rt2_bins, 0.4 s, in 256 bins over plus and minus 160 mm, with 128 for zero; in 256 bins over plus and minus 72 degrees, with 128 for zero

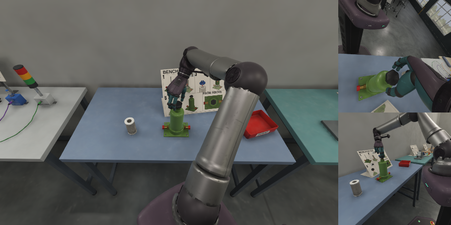R 476 -178 223, 0 0 -100, -40 92 0, 61, tips 15 8 125, 24 84 125, 6 84 125, -10 40 63, -22 39 57. Base. Camera 13 115 742, 60 -32 -73, -47 -88 0

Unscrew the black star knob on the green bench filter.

0 128 128 128 128 127 55 95 128 129 128 128 128 128 128 128 128 128 128 129 128 128 129 128 128 128
